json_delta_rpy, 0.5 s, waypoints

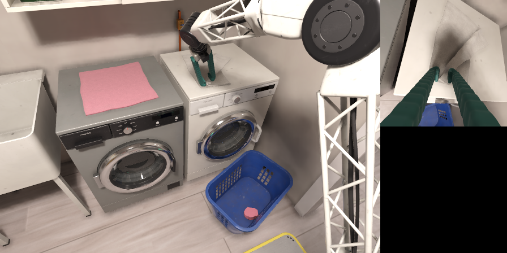R 1043 -23 898, 42 -39 -82, -2 -91 42, 30. Camera 151 467 1518, 65 -29 -70, -39 -92 3

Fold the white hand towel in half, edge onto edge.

{"arm": {"position": {"x": 31.2, "y": -33.0, "z": 65.6}, "rotation": {"roll": 2.3, "pitch": -4.7, "yaw": -5.5}, "grip": 0.28}}
